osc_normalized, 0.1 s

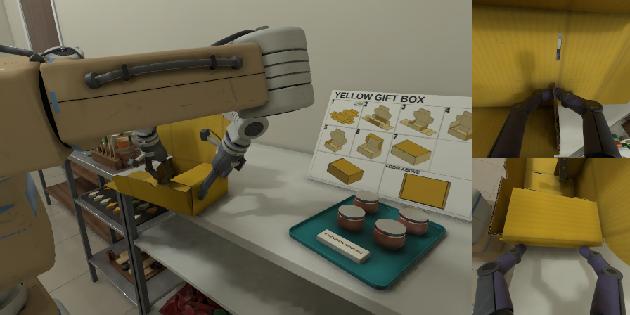R 475 -117 865, 7 57 -82, 97 14 18, 88, tips 0 -50 146, 0 54 147. L 477 110 815, 27 10 -96, -23 97 4, 0, tips 0 11 144, 0 -1 143. Base. Camera 4 -608 1178, 71 62 -33, 65 -76 -3

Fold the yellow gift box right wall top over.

[-0.003, 0.000, 0.022, 0.008, -0.090, 0.018, -0.41, 0.000, 0.000, 0.000, 0.000, -0.006, -0.006, 0.000, 0.000, 0.000, 0.000, 0.000, 0.000, 1.00, 0.000, 0.000, 0.000, 0.000, 0.000, 0.000, 0.000, 0.000, 0.000]
